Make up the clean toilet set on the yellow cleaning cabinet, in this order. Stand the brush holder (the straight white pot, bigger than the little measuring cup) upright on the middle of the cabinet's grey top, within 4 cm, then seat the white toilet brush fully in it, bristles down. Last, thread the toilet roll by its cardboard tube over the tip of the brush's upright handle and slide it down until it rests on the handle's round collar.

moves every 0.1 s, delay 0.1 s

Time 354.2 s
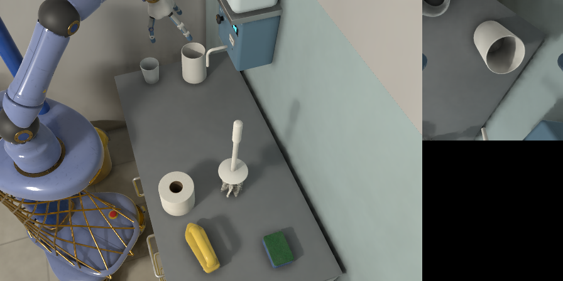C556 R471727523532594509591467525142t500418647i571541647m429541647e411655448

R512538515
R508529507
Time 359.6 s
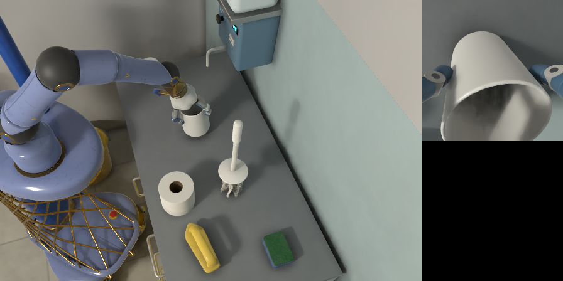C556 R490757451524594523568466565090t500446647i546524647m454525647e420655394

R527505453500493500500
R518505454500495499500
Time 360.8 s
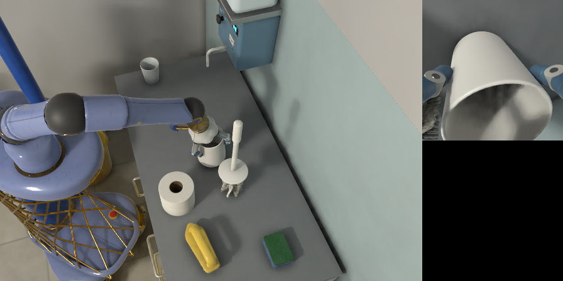C556 R500761426519595523560470574090t500446647i546524647m454525647e423664380

R500502500496500503500
R500502500496500503500
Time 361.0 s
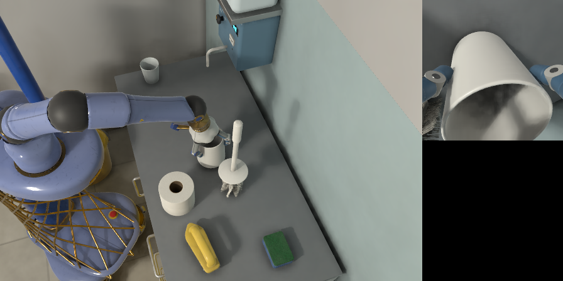C556 R500762426517596520561474575090t500446647i546524647m454525647e425664382

R501504500497500501500
R500505500t501505500i486495499m513496499
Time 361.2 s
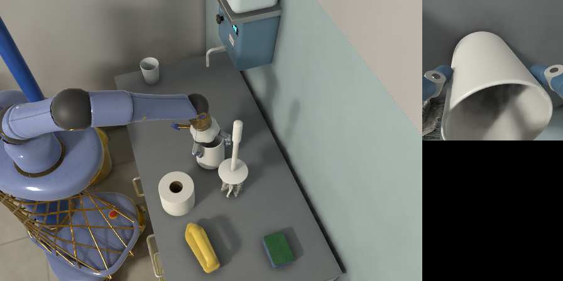C556 R501763426515597518561477576090t500446647i546524647m454525647e426665384

R500503500t500502500i495498500m504499500
Rt500499500i501500500m499500500
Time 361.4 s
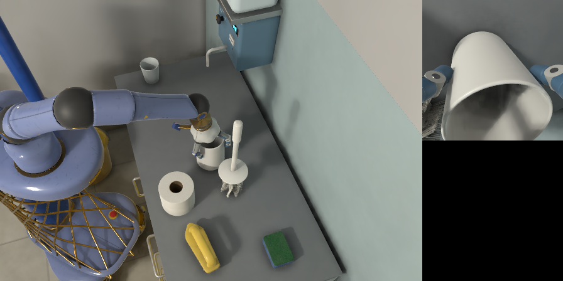C556 R501764426515597517561477576090t500446647i546525647m453526647e426665384

R500501500500500501500t500498500i501500500m499500500
Rt500498500i502500500m499501500
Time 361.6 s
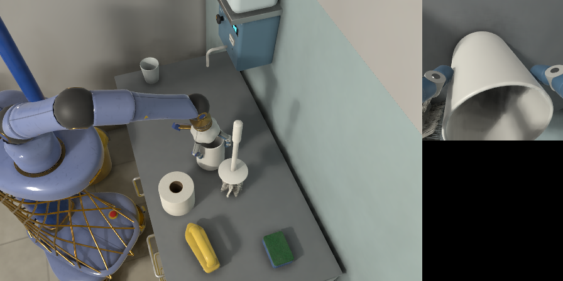C556 R501764426515597517561477576093t500445647i547525647m452526647e426665384

R500500500t500497500i502501500m499501500
Rt500494500i506504500m496503500
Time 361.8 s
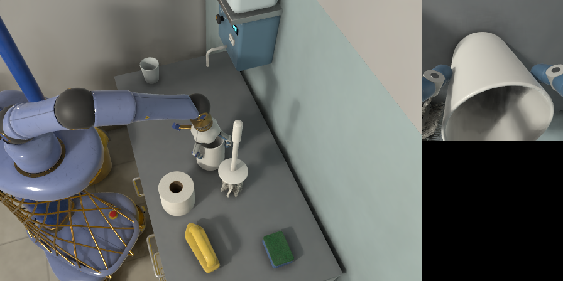C556 R501764426514598517561478576094t500444647i548525647m451526647e426666384

Rt500492500i508506500m493505500
hold
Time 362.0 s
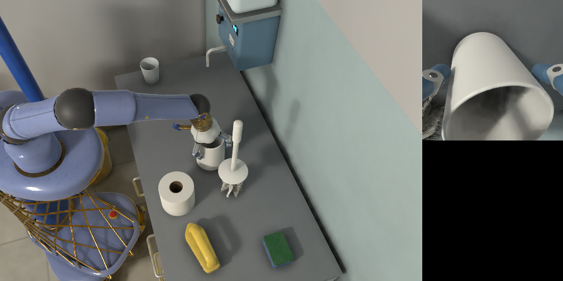C556 R501764426514598517561478576101t500441647i551527647m450528647e426666384

hold
Ri501502500
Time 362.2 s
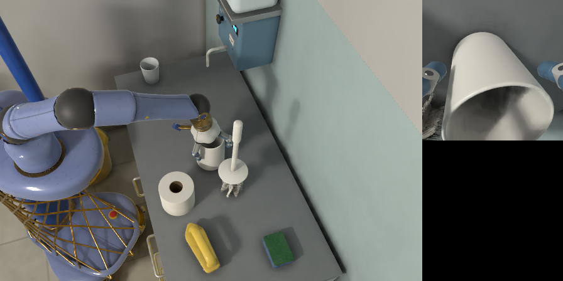C556 R501764426514597517561478576111t500436647i555531647m445531647e426666384

hold
Rm500501500
hold
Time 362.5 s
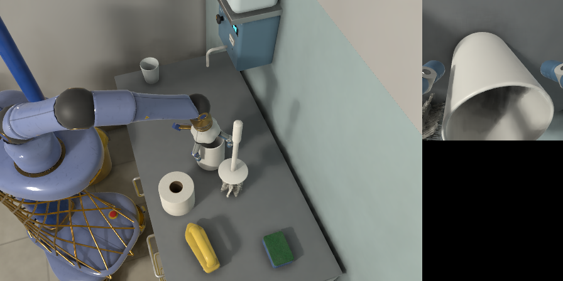C556 R501764426514597517561478576112t500436647i556532647m445532647e426666384

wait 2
R498487498t500496500i504502500m496502500
R496473495t500497500i503501500m497502500
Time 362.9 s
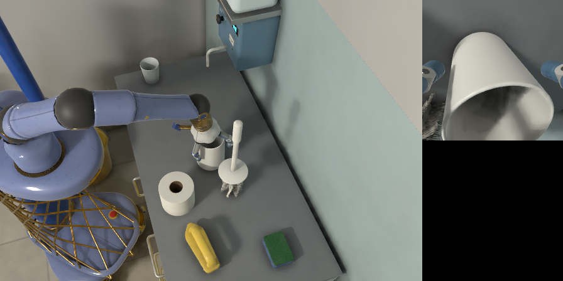C556 R501763426514598517561478576112t500436647i556532647m445532647e425664384

R494463492t500492500i507504500m493504500
R493459489500501499500t500498500i502501500m498501500
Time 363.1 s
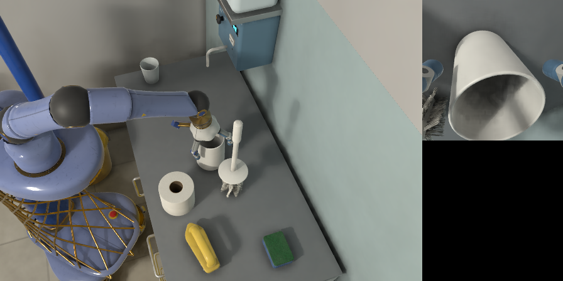C556 R499756424514597517561478576118t500433647i558533647m442534647e421660383

R488462483502503498500t500494500i505503500m495503500
R482468476504506497500t500505500i498499500m502499500
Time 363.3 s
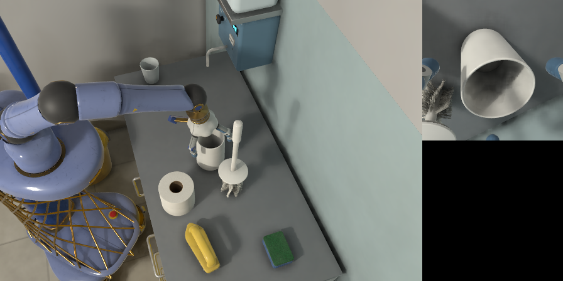C556 R498747422516597517562476575124t500430647i561535647m439535647e415655382

R479477466506509494500i497498500m503498500e458480480
R481486459507511493500t500509500i494497500m506497500
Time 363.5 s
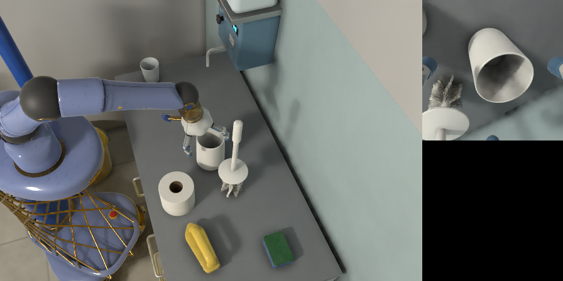C556 R493740416521596519565472571124t500431647i561535647m439535647e405650378

R491489456508512492500t500510499i491495499m509495499
R503489457509512492500i491495500m509495500
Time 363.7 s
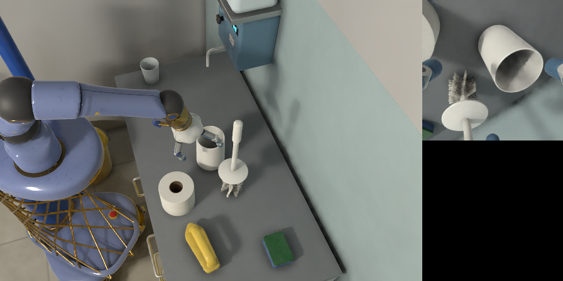C556 R490737406529593522569464563116t500436647i558533647m443533647e397648374

R513490458509512492500t500505500i490495500m509494500
R518491461508512492500t500504500i489494500m510494500
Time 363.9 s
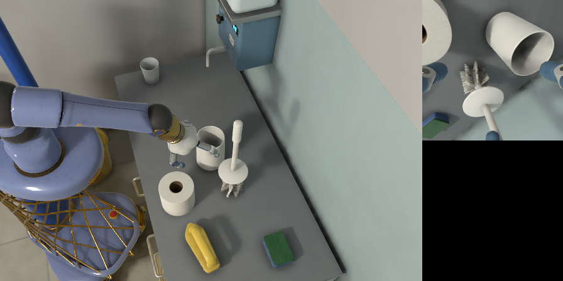C556 R491735397537589525572455553102t500442646i552530647m449530647e393649369

R518493470506509494500t500505500i490494500m510494500
R514496480503506496500t500506500i492495500m509495500
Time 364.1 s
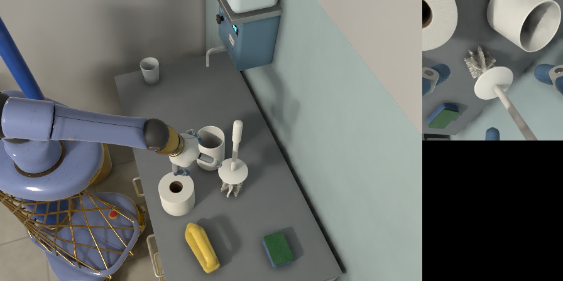C556 R495733389544586527573448544092t500444647i546527647m454526647e392651365

R508499490501504497500t500507500m504498500
R502500498t500508500i497498500m503498500
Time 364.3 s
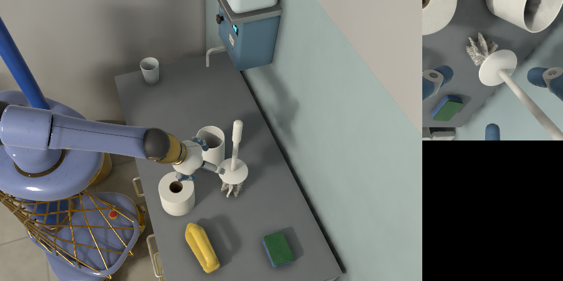C556 R498732385547584527574446541082t500447647i541524647m459524647e392652364

R500499500500500500500t500499500i495497499m505497499
Rt500507499i487492497m514492497
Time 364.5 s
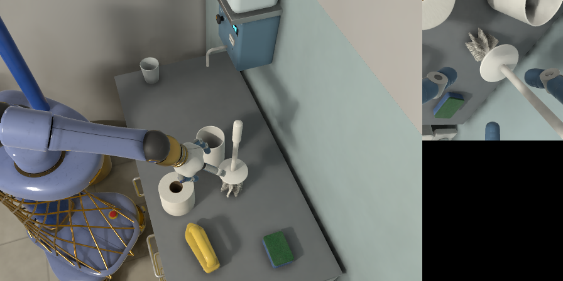C556 R498732385548584526573445540077t500452647i540523647m460523647e392652364

Rt500501500i499500500m501500500
R502501501t500508499i495497499m505497499
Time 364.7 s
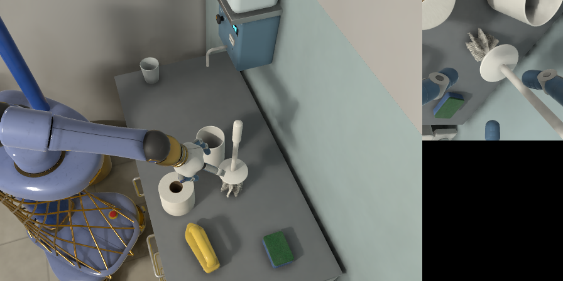C556 R498732385548584527574445540066t500453646i533519645m467519645e392652364

R513506507t500502500i504503501m495503501
R526512513i497498500m503498500
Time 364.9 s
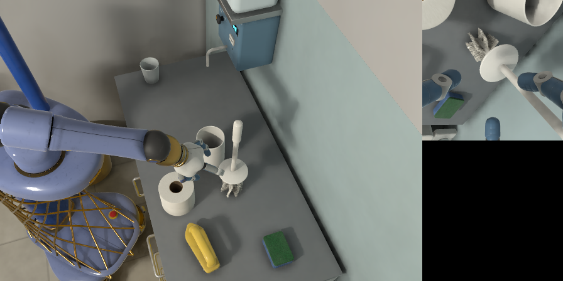C556 R499733385548584527573445540065t500456646i533519646m467519646e395653364

R533515517t500505500i492495499m509495499
R533515518t500504501i496498501m504498501
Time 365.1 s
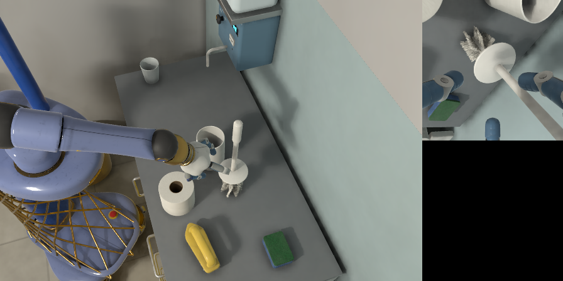C556 R506736388547584527574446540064t500457646i533519646m467519646e402656365

R526513516t500509501i494496501m506496501
R518510512t500511500i498499501m502499501
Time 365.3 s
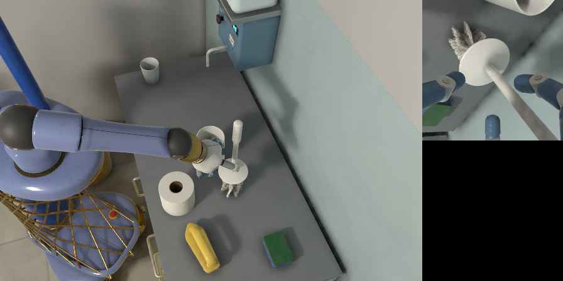C556 R513739392547584527574446540054t500461646i529517646m471517646e409660367

R509505506t500512500i496498500m504498500
Rt500506500i495498500m504497500
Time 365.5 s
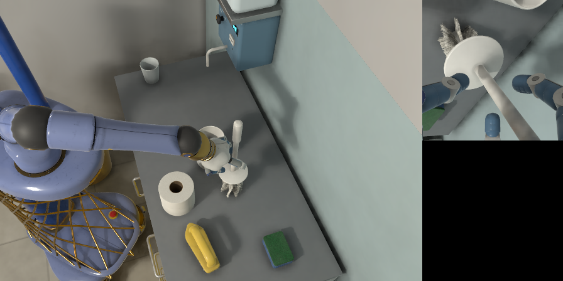C556 R517741394547584527574446540047t500468647i527515647m473515647e411661368

Rt500505500i496498500m504498500
Rt500503499i495497499m505497499
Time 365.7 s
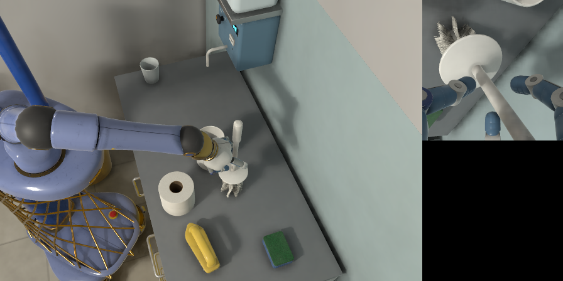C556 R517741394548584527574445540041t500472647i524514647m475514647e411661368

Rt500502500i499499500m502499500
Rt500506500i495497500m505497500
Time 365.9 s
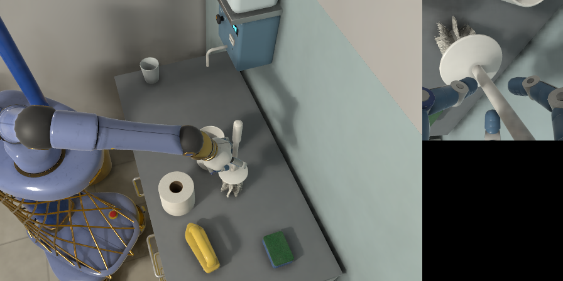C556 R517741394548584527573445540035t500474646i522513646m478513646e411661368

Rt500511500i491494500m509495500
R500500501t500512500i490494500m510494500
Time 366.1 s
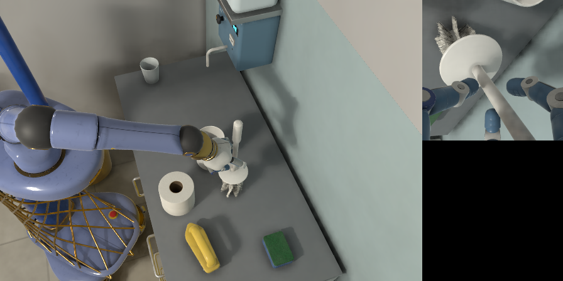C556 R517741394548584527573445540031t500477647i521512647m480512647e411661368

Rt500502499i497498499m503498499
Rt500507497i491495495m509495495
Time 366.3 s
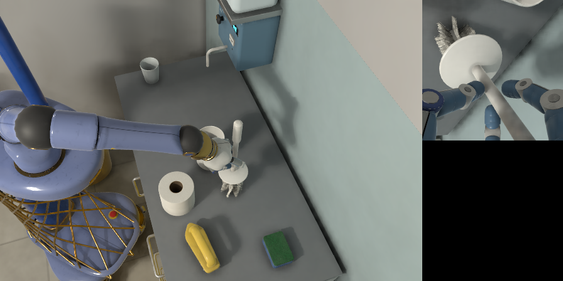C556 R517741395548584527573445540016t500485647i515508647m486508647e411661368

Rt500510495i487492492m513492492
Ri487493493
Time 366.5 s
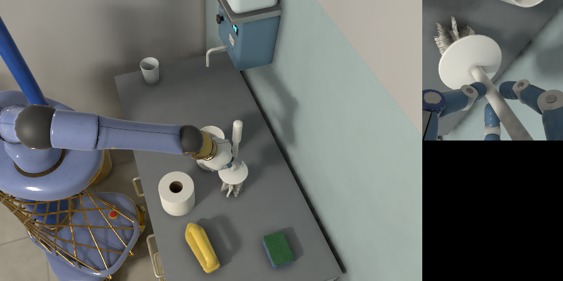C556 R517741395548584527574445540014t500485645i514507645m487507645e411661368

hold
Rt500506497i490495495m510495495
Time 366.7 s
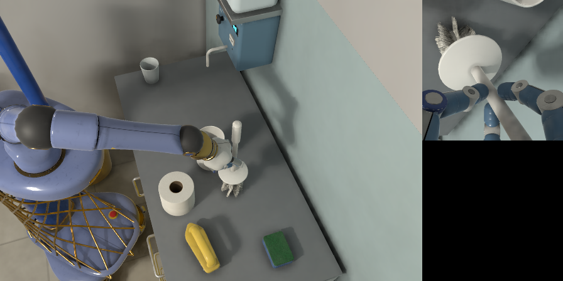C556 R517741395548584526574446540013t500486645i513507645m487507645e411661368

hold
hold
R500487500
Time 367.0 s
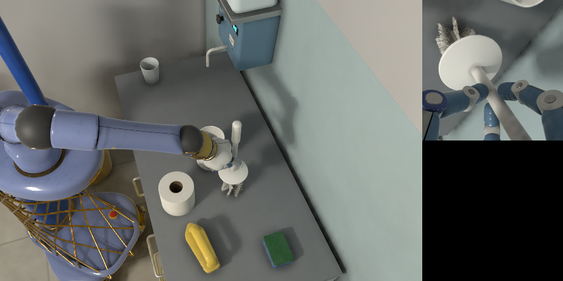C556 R517741395548584526574446540013t500486645i513507645m487507645e411661368

R499473501
R498464504
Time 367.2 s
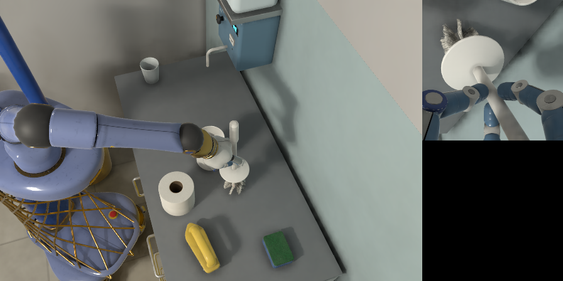C556 R517736395548584527573445540013t500486645i513507645m487507645e410659369

R497460505500500501500i489495495m511495495
R494456509t500508497i488494494m512495494
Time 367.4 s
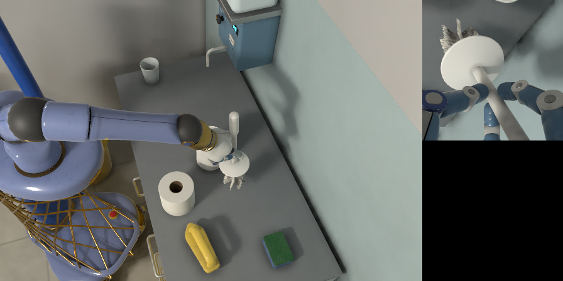C556 R516727396547584526574446540013t500486645i513507645m487507645e408656372

R491453512499501501500t500509496i486494493m514494493
R489454517499501502500t500510495i485493492m515493492
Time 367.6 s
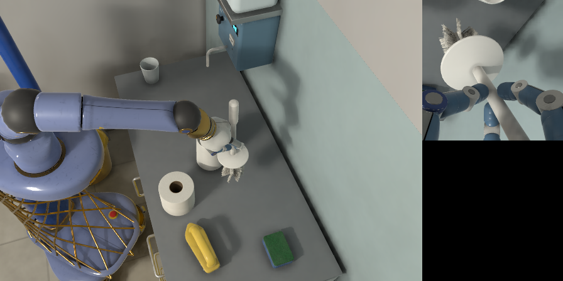C556 R514716398547585525574447540012t500487645i513507645m487507645e405651375

R487459523499500502500t500509495e489485516
R483470529499500501500
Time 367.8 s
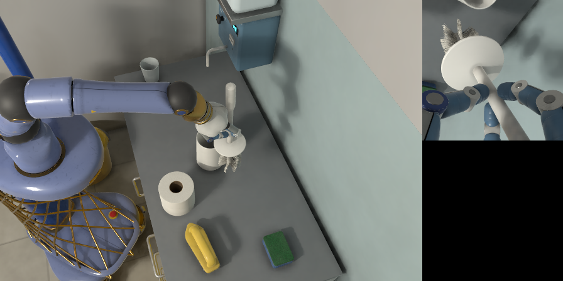C556 R511707404546585525575448540012t500487645i513507645m487507645e402648379

R478481534
R478491538500500501500
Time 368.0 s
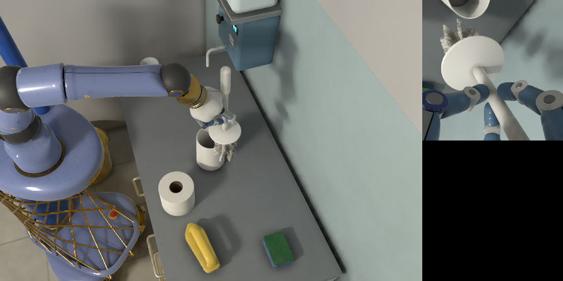C556 R507703411546586524576448540012t500487645i513507645m487507645e398644384

R480499536
R485502529500500501500
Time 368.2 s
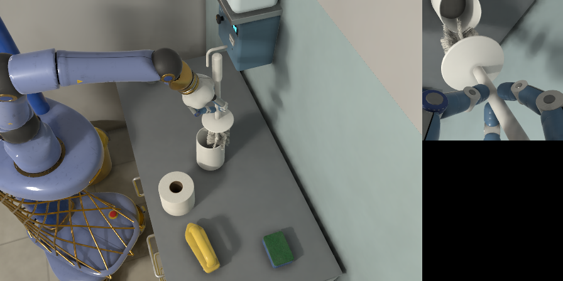C556 R503703420545586524576449540012t500488645i513507645m487507645e395641388

R489501521
R494500511
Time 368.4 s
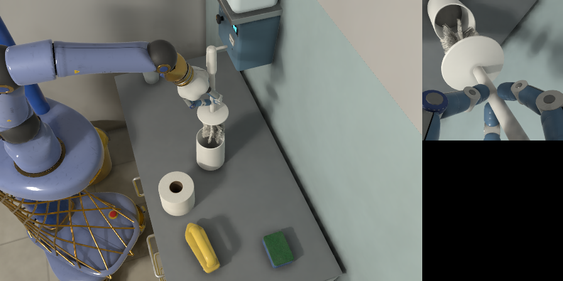C556 R500703424545586524576449540012t500488645i513507645m487507645e393640391

Rt500508496m516494491
hold
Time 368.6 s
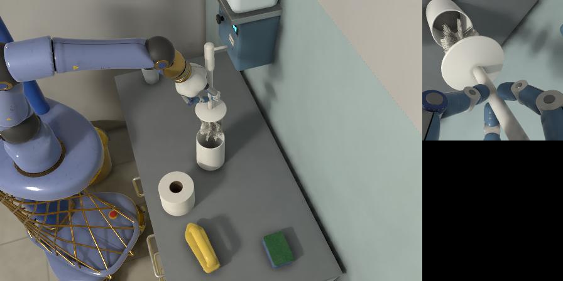C556 R500703425545586524576449540012t500488645i513507645m487507645e393639391

hold
R500507501500500501500t500507497i486495493m514495493
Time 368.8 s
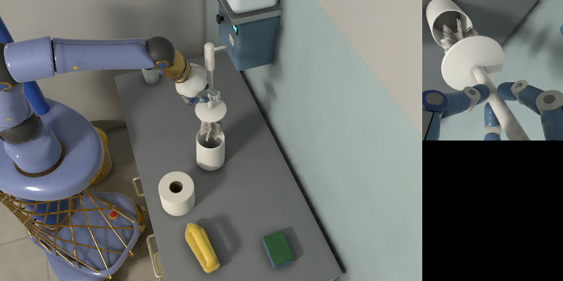C556 R500703425545586524576449540012t500488645i513507645m488507645e393639391

R501515502499500502500t500505497i488496494m512496494
R500520501t500504498i490497495m510497495
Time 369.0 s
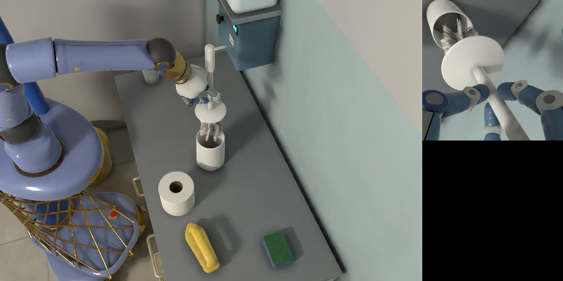C556 R500707426543587523577451541012t500487645i513507645m487507645e395640391

R499524500t500503499i491498496m509498496
R499531501501500500500t500502499i492498496m508498496
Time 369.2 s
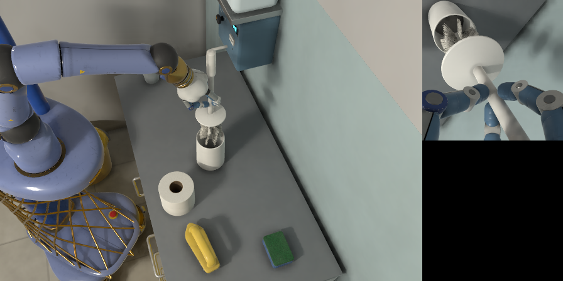C556 R500712426543587523577451541012t500487645i513507646m487507645e396641390

R500537502501500499500i492498497m508499497
R500542502501500498500t500502499
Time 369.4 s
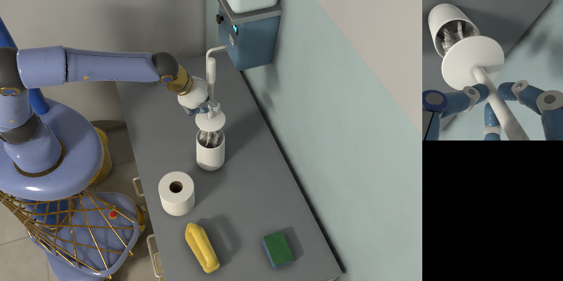C556 R500721426543587524577451540013t500487645i513508646m487507646e398642389

R498541501t500501500i493499497m507499497
R498532500501500499500
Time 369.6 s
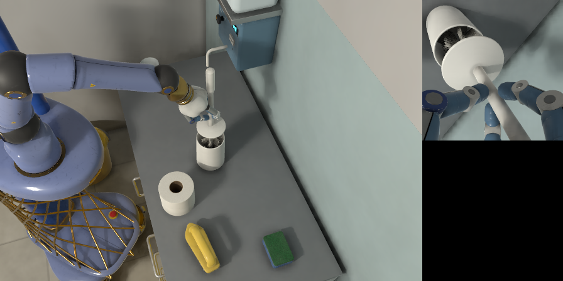C556 R500730427544586524576449540013t500487645i513508646m487508646e401644388

R499522500m508498497
R499514500500500499500
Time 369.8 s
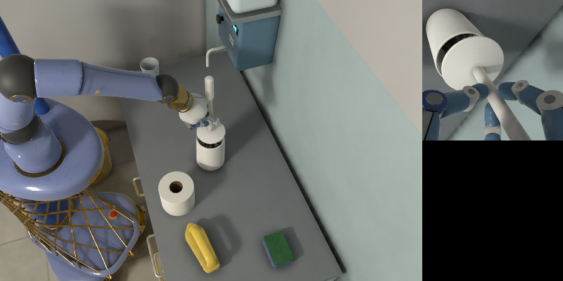C556 R500735427545586525576449540013t500487645i513508646m487508646e403645387

R499509500500500498500
R497505498
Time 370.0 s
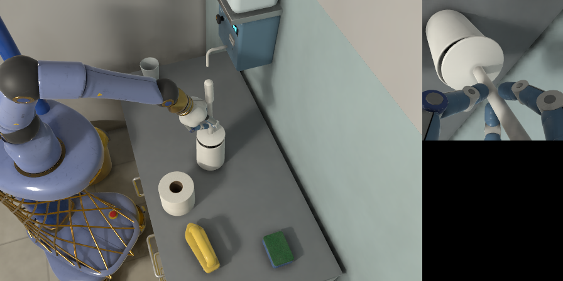C556 R500738427546585525575448540013t500487645i513508646m487508646e404645387

R495502497501500499500m507499497
R494501497501500499500
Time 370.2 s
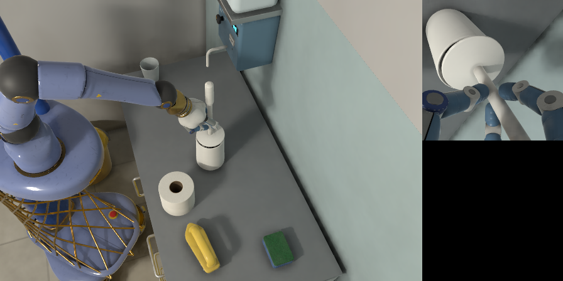C556 R499738426547585526575447540014t500487645i513509646m487509646e403645387

R495502497501500499500i495498498m505498498
R497502498i498499499m502499499
